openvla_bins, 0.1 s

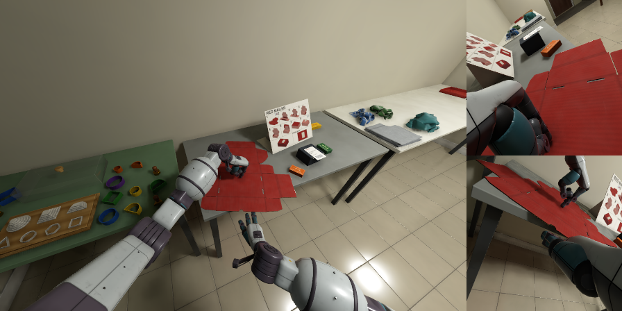R 86 405 732, 0 69 73, 1 -73 69, 33, tips 72 128 92, 37 174 124, 6 189 126. L 41 119 934, 1 74 67, -87 33 -36, 0, tips 30 -54 100, 26 -60 154, 8 -54 93. Base. Head 0 42. Camera 1516, 0 -74 -67

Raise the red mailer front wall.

128 126 132 133 128 128 72 128 128 128 128 128 128 128 128 128 128 128 128 128 128 128 0 128 128 128 128 128 128 128 128 128 128 128 128 128 128
